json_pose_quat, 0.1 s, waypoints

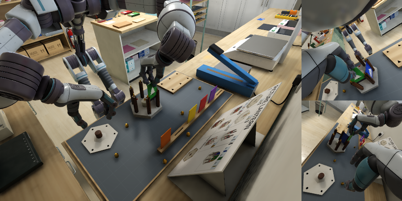R 742 -326 214, 0 0 -100, 17 99 0, 62, tips 21 17 153, 30 99 155, 5 99 155. L 721 -35 195, -11 -1 -99, 99 3 -11, 0, tips 22 -47 153, 30 -65 154, 6 -65 154. Base. Camera 1161 -437 610, -57 49 -66, 70 71 -7
{"right": {"position": [0.742, -0.326, 0.214], "rotation": [0.000, 0.085, 0.996, 0.000], "gripper": 0.062, "thumb": [0.021, 0.017, 0.153], "index": [0.030, 0.099, 0.155], "middle": [0.005, 0.099, 0.155]}, "left": {"position": [0.721, -0.035, 0.195], "rotation": [0.036, -0.694, -0.718, 0.042], "gripper": 0.000, "thumb": [0.022, -0.047, 0.153], "index": [0.030, -0.065, 0.154], "middle": [0.006, -0.065, 0.154]}, "base": [0.000, 0.000, 0.000]}

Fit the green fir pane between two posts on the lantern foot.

{"right": {"rotation": [0.000, 0.090, 0.996, 0.004], "gripper": 0.061, "index": [0.030, 0.098, 0.155]}, "left": {"position": [0.721, -0.035, 0.191], "thumb": [0.025, -0.066, 0.146], "index": [0.029, -0.054, 0.149], "middle": [0.006, -0.057, 0.151]}}
